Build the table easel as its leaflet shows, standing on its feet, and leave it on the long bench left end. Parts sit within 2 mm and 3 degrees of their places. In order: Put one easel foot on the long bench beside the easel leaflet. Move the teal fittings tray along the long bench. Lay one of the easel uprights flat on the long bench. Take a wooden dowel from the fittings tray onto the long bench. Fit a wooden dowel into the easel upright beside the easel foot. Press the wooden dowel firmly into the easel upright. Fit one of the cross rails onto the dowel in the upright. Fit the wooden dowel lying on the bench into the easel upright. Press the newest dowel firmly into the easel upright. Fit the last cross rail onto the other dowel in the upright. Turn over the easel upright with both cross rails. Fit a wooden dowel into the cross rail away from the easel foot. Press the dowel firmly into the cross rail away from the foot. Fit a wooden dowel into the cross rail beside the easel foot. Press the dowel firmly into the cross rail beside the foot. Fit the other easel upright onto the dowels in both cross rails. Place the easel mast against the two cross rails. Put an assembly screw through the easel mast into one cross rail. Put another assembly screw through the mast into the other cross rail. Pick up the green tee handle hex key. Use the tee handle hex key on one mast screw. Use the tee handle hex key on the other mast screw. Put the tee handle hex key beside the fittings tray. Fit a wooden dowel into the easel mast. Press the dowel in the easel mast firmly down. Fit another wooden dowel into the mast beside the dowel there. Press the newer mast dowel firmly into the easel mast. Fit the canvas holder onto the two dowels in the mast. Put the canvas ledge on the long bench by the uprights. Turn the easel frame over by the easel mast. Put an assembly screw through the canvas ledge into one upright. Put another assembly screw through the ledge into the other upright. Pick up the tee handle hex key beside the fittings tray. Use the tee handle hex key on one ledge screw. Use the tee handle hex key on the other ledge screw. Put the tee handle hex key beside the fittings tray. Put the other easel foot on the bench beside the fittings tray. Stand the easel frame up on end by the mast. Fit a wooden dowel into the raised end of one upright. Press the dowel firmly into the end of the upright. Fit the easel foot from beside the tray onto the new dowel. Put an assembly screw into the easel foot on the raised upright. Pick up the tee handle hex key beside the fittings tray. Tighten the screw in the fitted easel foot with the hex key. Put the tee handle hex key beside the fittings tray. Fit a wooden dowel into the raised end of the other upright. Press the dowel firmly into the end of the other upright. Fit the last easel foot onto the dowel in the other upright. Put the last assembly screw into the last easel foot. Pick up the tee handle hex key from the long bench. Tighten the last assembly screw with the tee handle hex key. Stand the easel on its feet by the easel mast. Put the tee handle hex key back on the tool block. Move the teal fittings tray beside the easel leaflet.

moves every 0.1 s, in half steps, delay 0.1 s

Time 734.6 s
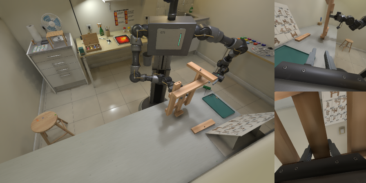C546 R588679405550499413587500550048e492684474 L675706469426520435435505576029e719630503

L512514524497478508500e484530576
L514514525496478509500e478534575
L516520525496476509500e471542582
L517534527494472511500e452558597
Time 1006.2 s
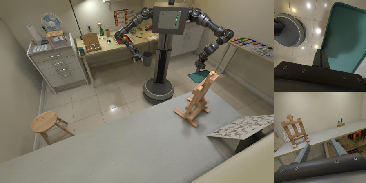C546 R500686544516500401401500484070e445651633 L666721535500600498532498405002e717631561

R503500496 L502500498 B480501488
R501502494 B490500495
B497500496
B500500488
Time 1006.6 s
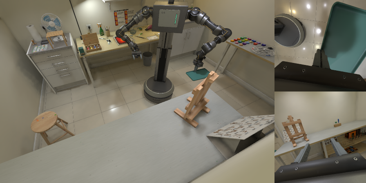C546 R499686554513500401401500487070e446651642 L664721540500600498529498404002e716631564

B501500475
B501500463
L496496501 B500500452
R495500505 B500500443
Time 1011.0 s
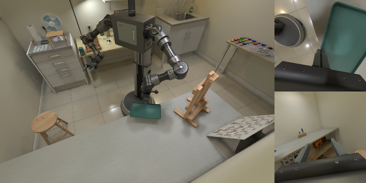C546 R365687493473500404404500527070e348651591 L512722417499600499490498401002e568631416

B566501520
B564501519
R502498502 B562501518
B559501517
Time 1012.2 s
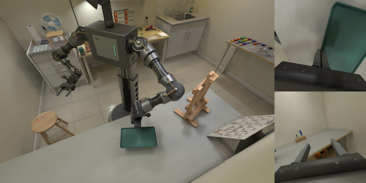C546 R339687416487500401401500513070e309651514 L495722362499600498505499400002e551631371

B518500504
B514500504
B509500503
hold
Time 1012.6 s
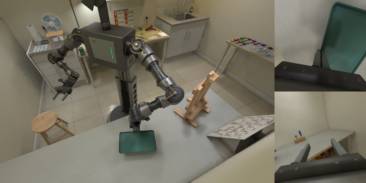C546 R336687409488500401401500512070e306651507 L493722356499600498506498400002e549631366

hold
hold
hold
hold
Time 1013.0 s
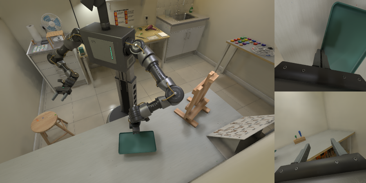C546 R336686409488500401401500512070e306651507 L493721356499600498506498400002e549631366

hold
hold
hold
hold
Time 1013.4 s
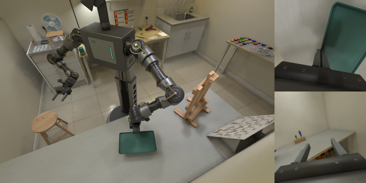C546 R336687408489500401401500511070e306651507 L493722355499600498506498400002e549631366

L514500499500498500500
L534502494500496500500
L563506487498492500500
L589510481498490500500
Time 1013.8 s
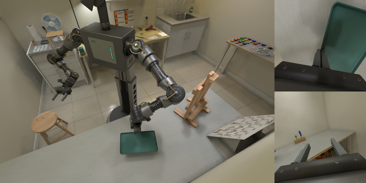C546 R336687408489500401401500511070e306651507 L498722355500600499508499400002e554629369

L606510476500486500500
L614506476500484500500
L616506474498486500500
L618508474498486500500
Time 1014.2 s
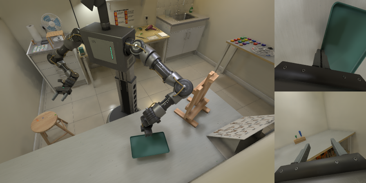C546 R336686408489500401401500511070e306651507 L519724350500600499517499401002e566623377

L619506472498484500500
L621504471498484500500
L619504472498486498500
L620506477498486498500
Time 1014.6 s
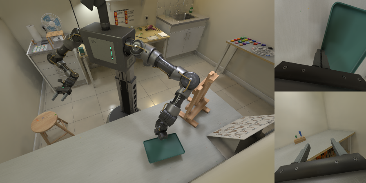C546 R336686408489500401401500511070e306651507 L542726345500600499527499404002e574618383

L620506479498484498500
L620506477500484500500
L621508473498486500500
L617510472498486498500
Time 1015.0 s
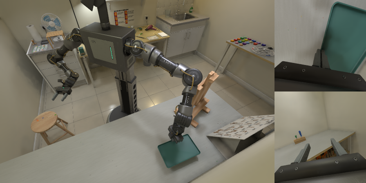C546 R336686408489500401401500511070e306651507 L566727340499600499537499407002e576617386

L610512473498486498500
L597516479500488498500
L574526485498492498500
L549534488498494498500
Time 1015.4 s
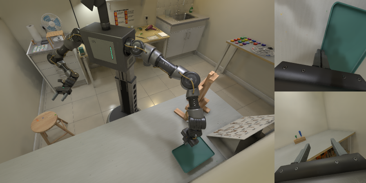C546 R336686408489500401401500511070e306651507 L585730336500600499544499410002e573621384

L523532494
L508524499
L502512500
hold
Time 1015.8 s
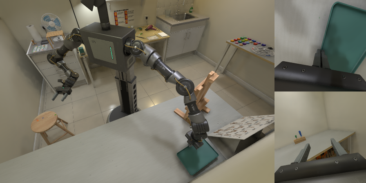C546 R336687408489500401401500511070e306651507 L592736335500600499546499411002e567629380

L500500500
hold
hold
L500500500
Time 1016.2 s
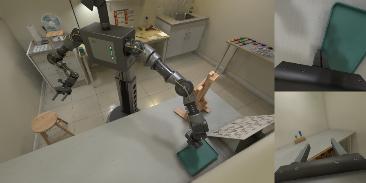C546 R336686408489500401401500511070e306651507 L592737335500600499546499411002e567630380

L500504500
L500510498
L500514498500500498500e485512491
L498514498e485512491
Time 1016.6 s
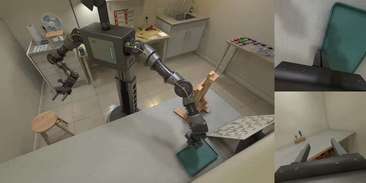C546 R336686408489500401401500511070e306651507 L592739335501600499546499411002e565632379

L498512498e489512494
L500508498e492510497
L500506500e496506499
Le500502500
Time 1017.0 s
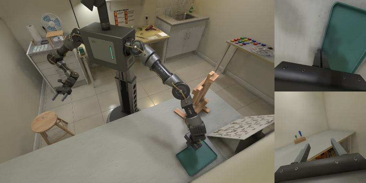C546 R336687408489500401401500511070e306651507 L592740334501600499546499411002e563634378

hold
hold
hold
L500502500500500500528
hold
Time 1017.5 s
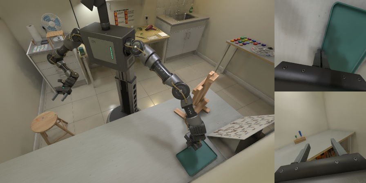C546 R336687408489500401401500511070e306651507 L592740334501600499546499411002e563634378

hold
hold
hold
hold
L502496500
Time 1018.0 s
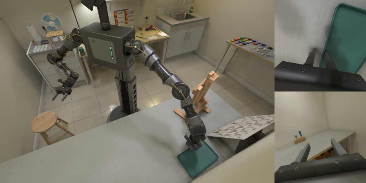C546 R336686408489500401401500511070e306651507 L592741334501600499546499411030e563634378

L502486500
L500468502
L495448503
L481438507500502500500
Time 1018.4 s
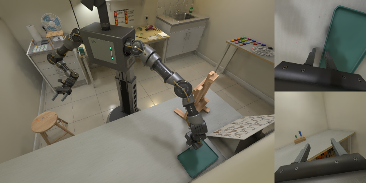C546 R336687408489500401401500511070e306651507 L592737335501600499546499411030e565631379

L457436513500504500500
L430442518500508500500
L402452523500512500500
L386458524502512500500
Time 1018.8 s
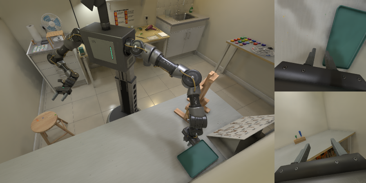C546 R336686408489500401401500511070e306651507 L579724338502600498542498409030e577615386

L382458526502512502500
L384456522502514502500
L382456522500514502500
L383458520500514500500
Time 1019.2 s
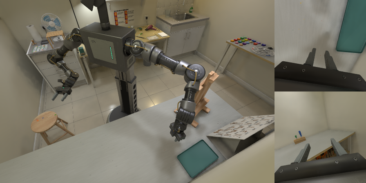C546 R336686408489500401401500511070e306651507 L556715342501600498533498406030e578610387

L383460520502512500500
L383462520502512500500e475510469
L389466521502512500500
L407472518502512500500
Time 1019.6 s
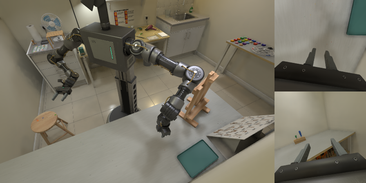C546 R336686408489500401401500511070e306651507 L533707346501600498525498403030e574612382

L432480514
L462488507500504500500
L483496503
hold
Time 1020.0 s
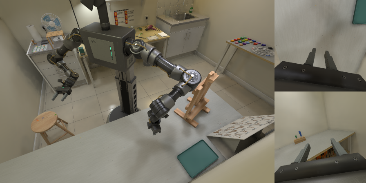C546 R336687408489500401401500511070e306651507 L524704348501600498522498402030e570614379

hold
hold
hold
hold
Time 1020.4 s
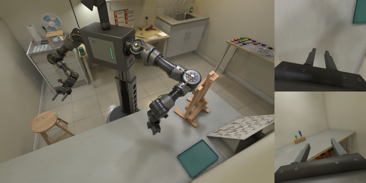C546 R336687408489500401401500511070e306651507 L523704348501600499522498402030e570614379

hold
hold
hold
hold
